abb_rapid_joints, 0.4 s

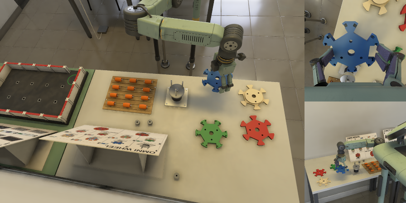R joints 21 107 -87 104 -73 88 -32, 639 265 111, 0 1 -100, 91 42 1, 108. Torso joints 614. Base. Camera 1153 135 838, -45 -18 -88, -17 98 -12
MoveAbsJ [21.0,107.1,-87.2,103.6,-72.9,88.1,-32.2], vmax, fine, tool0;
g_MoveTo 108.4;
Set_torso [614.4];
Set_base [0.0,0.0,0.0];

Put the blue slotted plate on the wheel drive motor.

MoveAbsJ [35.7,108.2,-81.2,104.4,-70.2,93.4,-47.1], vmax, fine, tool0;
g_MoveTo 98.8;
